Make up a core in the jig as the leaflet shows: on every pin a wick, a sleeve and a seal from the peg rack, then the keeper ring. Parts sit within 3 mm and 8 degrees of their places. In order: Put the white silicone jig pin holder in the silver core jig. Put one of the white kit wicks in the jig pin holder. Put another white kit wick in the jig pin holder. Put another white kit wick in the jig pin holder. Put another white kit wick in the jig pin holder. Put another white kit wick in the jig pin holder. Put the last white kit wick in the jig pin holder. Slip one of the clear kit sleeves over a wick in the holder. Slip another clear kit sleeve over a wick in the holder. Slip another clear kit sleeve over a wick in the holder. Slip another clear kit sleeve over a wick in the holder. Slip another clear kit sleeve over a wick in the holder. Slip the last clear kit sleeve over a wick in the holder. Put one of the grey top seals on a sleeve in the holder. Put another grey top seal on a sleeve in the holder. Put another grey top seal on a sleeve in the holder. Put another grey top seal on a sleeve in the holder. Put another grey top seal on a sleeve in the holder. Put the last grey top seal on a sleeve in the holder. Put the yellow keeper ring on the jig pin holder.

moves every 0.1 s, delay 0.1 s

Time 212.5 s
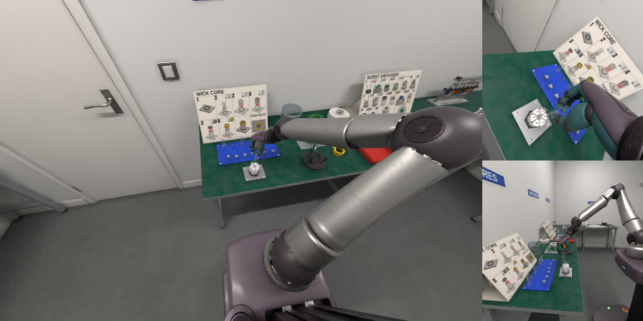C552 R519646377503600498436503577009t515532625i524555626m506557626r490541560l479540555e574545295 E491552

R500507498
R500507498
R500507498
R500507499
R500507499
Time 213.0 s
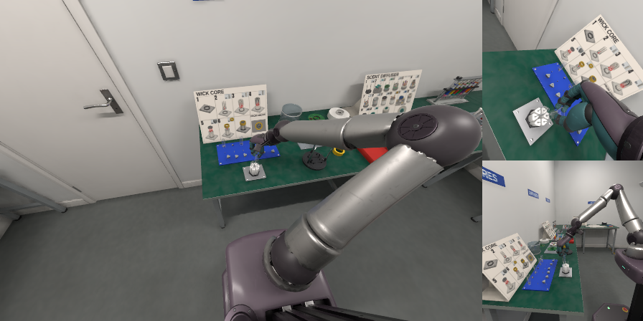C552 R519649377503600498436503577009t515532625i524555626m506557626r490541560l479540555e574545297 E491552

R499506499
R500505499
R500504499
hold
hold
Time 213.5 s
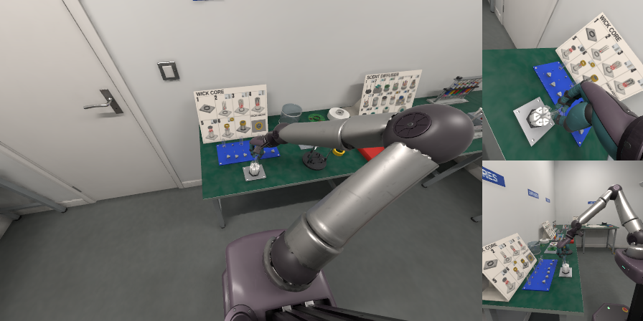C552 R519652377503600498436503577009t515532625i524555626m506557626r490541560l479540555e574546298 E491552

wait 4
R500500499
hold
R500501499
R501502499
R501502499
R501503499
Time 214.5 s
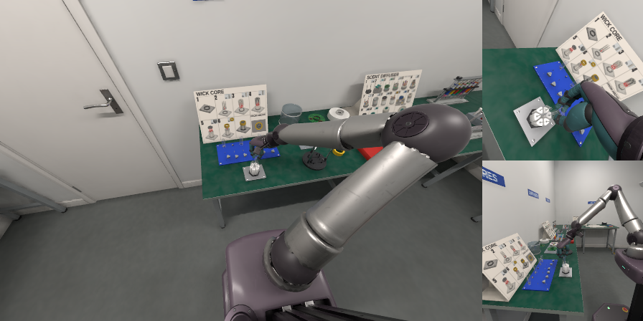C552 R519653377503600498436503577009t515532625i524555626m506557626r490541560l479540555e574546299 E491552

R500504499
R500505499
R500504499
R500504500
R499504500
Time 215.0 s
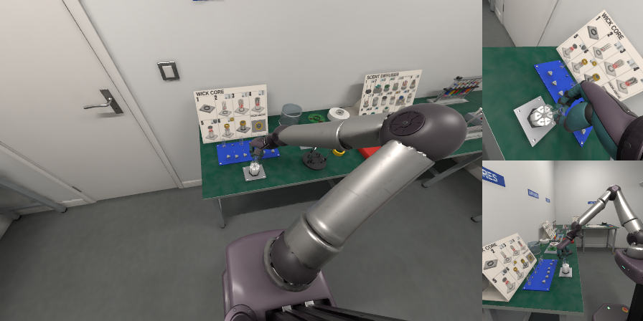C552 R519654377503600498436503577009t515532625i524555626m506557626r490541560l479540555e574547300 E491552

R499505500
R499505500
R500505499
hold
hold
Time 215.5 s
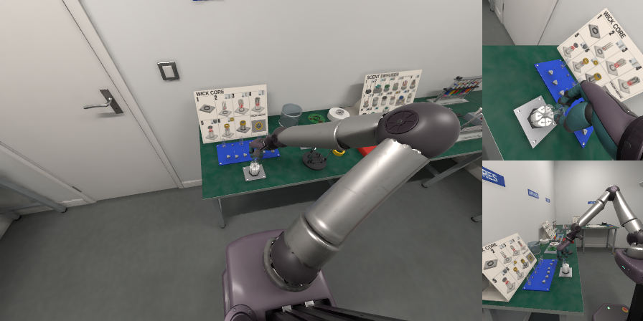C552 R518656377503600498436503577009t515532625i524555626m506557626r490541560l479540555e573547301 E491552

hold
hold
Rt500505499i500498500m500497499
Rt500501500i500499500m500499500
Rt500499500i500501500m500501500
Rt500497500i500504500m500503500
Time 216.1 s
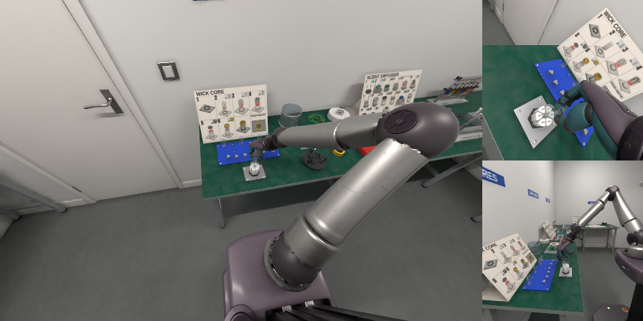C552 R518657377503600498436503577011t515531625i525556626m506558627r490541560l479540555e573547302 E491552

Rt500495500i500507500m500507500
Rt500490500i499514499m500514499r500500502l500500502
Rt500494500m500510499
Rt500498499i499507499m500505499r499500503
Ri500501500l500500502
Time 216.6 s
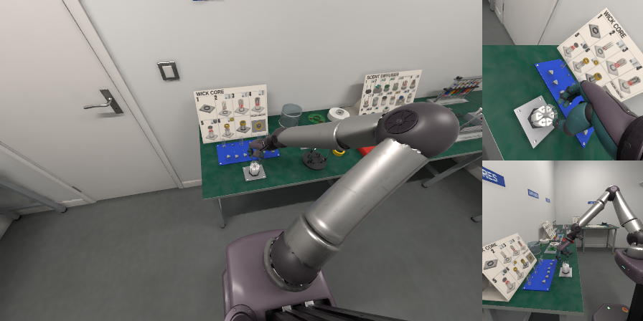C552 R518657377503600499436503577032t515523625i524570625m506570625r490541563l478540557e573547301 E491552

Rm500499500r500500502
hold
Rr500499501l500499501
Rr500499501
R501498499l501499501
R501496500r500500501
Rr500500501
R500496500
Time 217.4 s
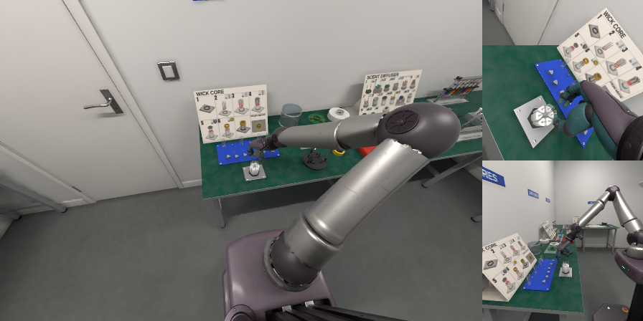C552 R518656377503600499436503577030t515524624i524569625m506569625r490541566l479539560e574547301 E491552

hold
hold
hold
R500500500t500499500i500501500m500501500
R502500507
R503500517
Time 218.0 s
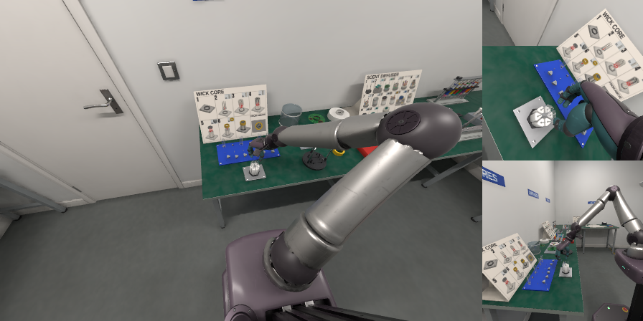C552 R518656377503600499436503577031t515524624i524570625m506570625r490540566l479539560e574547301 E491552

R504499528500502500500
R505498536500505501500
R506497542500508501500
R507496545501509501500
R507496546501510500500
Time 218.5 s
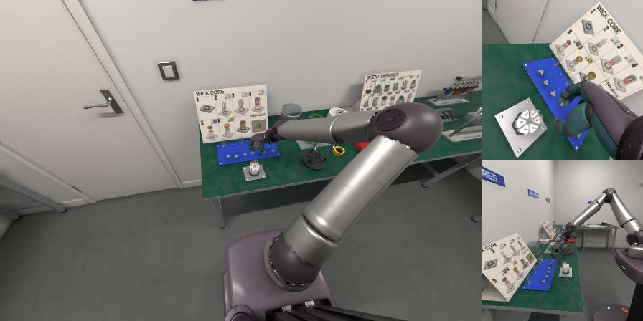C552 R520655390502600498441503580032t515523624i524570625m506570625r490540566l479539560e573551309 E491552

R506497547501510500500
R507500550501510500500
R509503553501510501500
R510506556501510501500
R510508556502511501500e489527533
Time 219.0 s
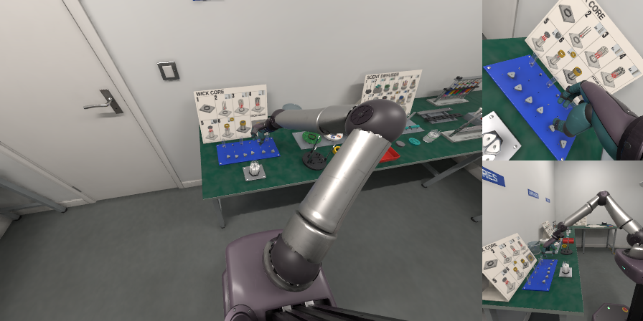C552 R523655410501600498452502588032t515523624i524570625m506570625r490540566l479539560e568558320 E491552

R509510552502511500500
R508511544502510500500
R505514531501507500500
R503517517
R501519508
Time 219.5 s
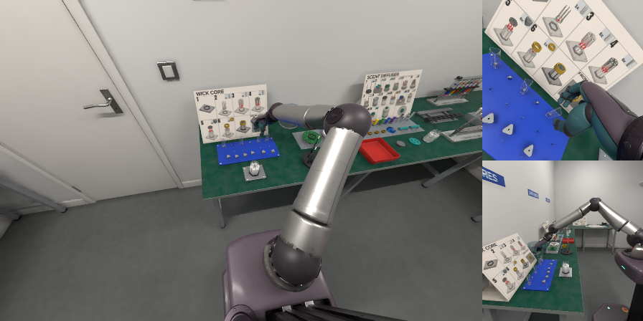C552 R527660428500600499464501593032t515523624i524570625m506570625r490540566l479539560e564566330 E491552

R500518503
R500514500
R500510500
R500505499
hold
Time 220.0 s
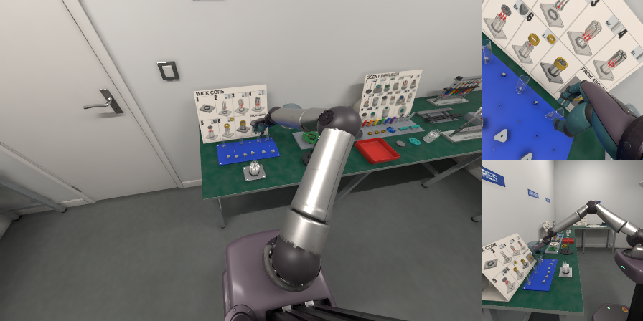C552 R527666429500600499465501594032t515523624i524570625m506570625r490540566l479539560e563569332 E491552

hold
hold
hold
R501499500t500504500i500495500m500495500
hold
Rt500504500i500495500m500495500
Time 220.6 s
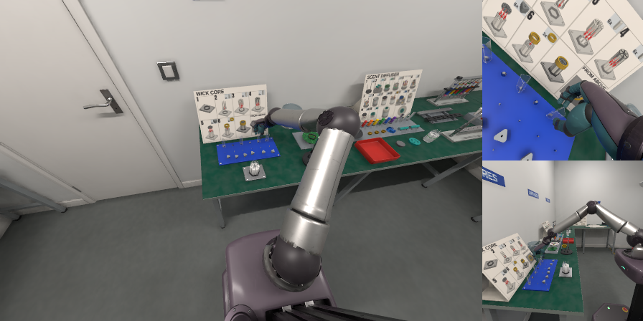C552 R527666430500600499464501593026t515526624i524567625m506567625r490540566l479539560e563570332 E491552

Rt500503500i500495500m500495500
Rt500503500i500495500m500495500
Rt500503500i500494500m500495500
R500500499t500503500i500494500m500495500
Rt500503500i500494500m500495500
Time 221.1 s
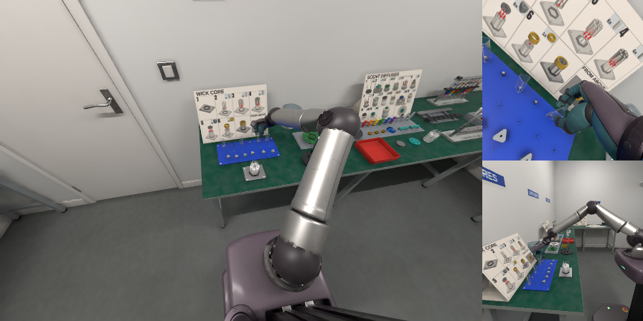C552 R527666430500600499464501593014t516530624i524559626m506559626r490540566l479539560e563570332 E491552

Rt499504501i500494500m500494500
Rt500501500i499498499m500499499
Rt500504499i499498499m500499499r500500498l500500498
Ri499499499r500500497
R500498499t501507498i500496499m500496499l500500497
